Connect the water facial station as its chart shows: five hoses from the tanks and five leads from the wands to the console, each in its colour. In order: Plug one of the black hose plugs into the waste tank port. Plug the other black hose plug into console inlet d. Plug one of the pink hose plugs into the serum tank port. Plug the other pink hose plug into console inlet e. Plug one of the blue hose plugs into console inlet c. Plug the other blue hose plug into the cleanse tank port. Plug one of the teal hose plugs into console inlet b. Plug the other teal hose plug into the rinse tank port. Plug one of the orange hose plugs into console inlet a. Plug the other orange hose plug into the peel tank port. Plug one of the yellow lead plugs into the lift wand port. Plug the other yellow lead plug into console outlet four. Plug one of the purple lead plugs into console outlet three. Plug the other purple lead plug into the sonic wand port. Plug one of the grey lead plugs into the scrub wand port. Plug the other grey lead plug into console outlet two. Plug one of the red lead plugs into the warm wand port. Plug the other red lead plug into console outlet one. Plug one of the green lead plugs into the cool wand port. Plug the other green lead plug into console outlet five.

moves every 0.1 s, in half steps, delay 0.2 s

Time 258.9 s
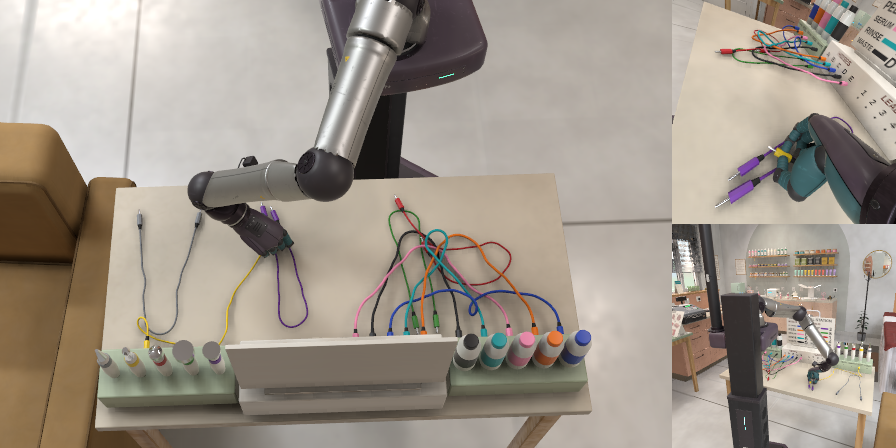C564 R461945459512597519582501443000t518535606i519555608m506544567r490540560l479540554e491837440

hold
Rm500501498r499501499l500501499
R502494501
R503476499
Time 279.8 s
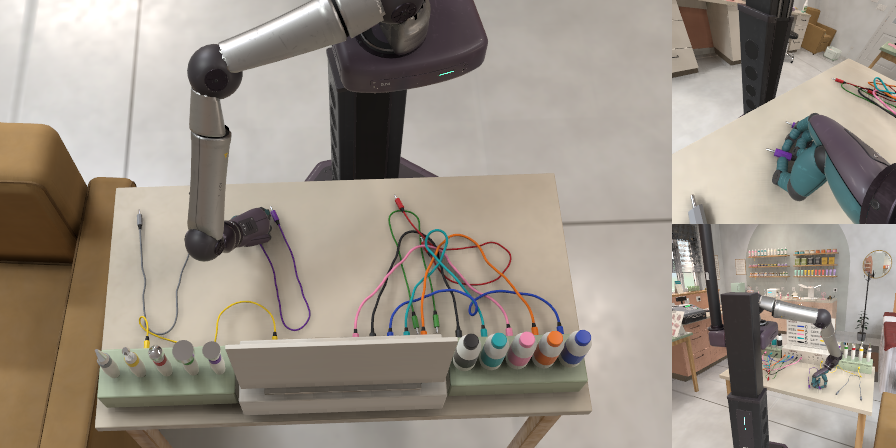C564 R445946469483593533590501544002t518534606i519557608m506544574r490540566l479539560e441830488

R502500501t502520488i504483487m500500497r500500497
Ri503483488m500500497r500500497l501501497
Rt502518489i502483489m500500497r500500497
Rt501514493i502487493m500500497r500500497l500500498
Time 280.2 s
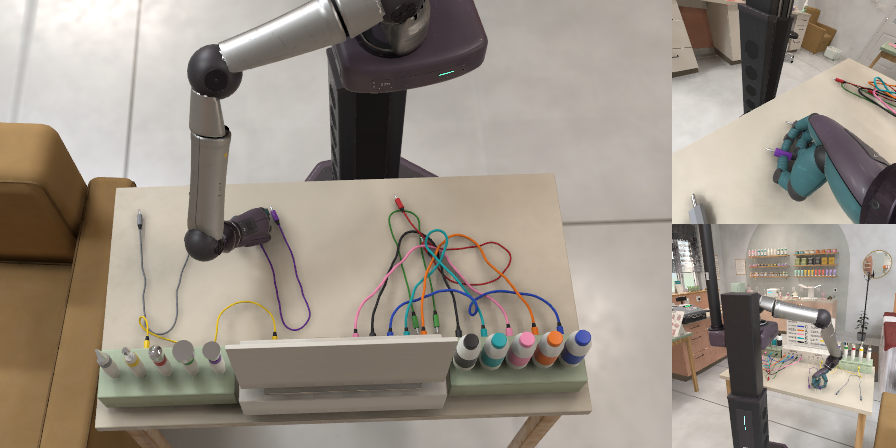C564 R445946469483593533590501543000t518535605i520556607m506544572r490540563l479539557e441830488

Rt501509496i501491496m500500497r500500497l500500498
R502490501t501508496m500500497l500500498
R503474499t501511494i502489494m500500497r500501497l500501498
R506450489500496500500t501510494i502490494m500500497l500501498
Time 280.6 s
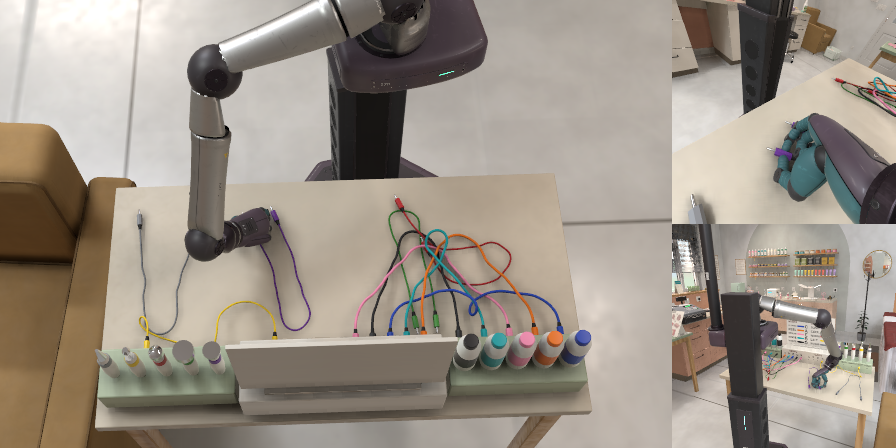C564 R445946468483593533590501543000t518535606i519556607m506544568r490540560l479540554e441830488

R516426474501486498500t501509495i502491495m500500497
R522418461501470498500m500501498r500501499l500501499
R528428457503452497500l500501499
R527442459503438497500
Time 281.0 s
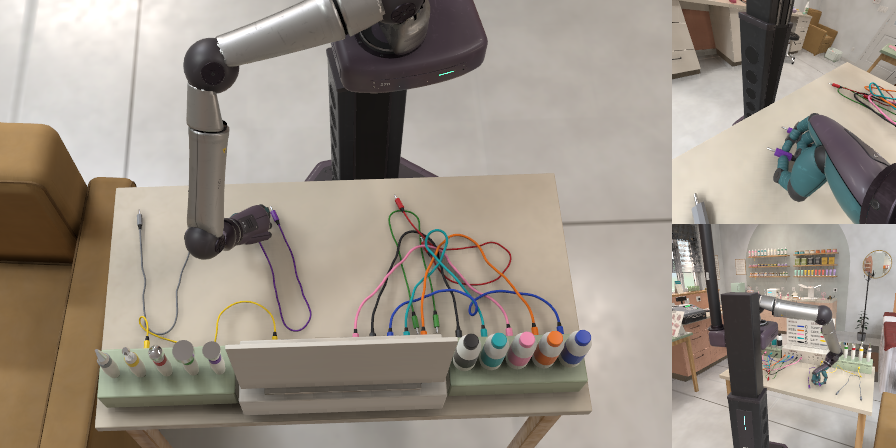C564 R446939467483593533589500546000t518535606i519556607m506544564r490541557l478541552e440824488

R529452461506432496500t501509496r499501499
R528454463506430496500
R528456463505430498500
R526456463505430498500
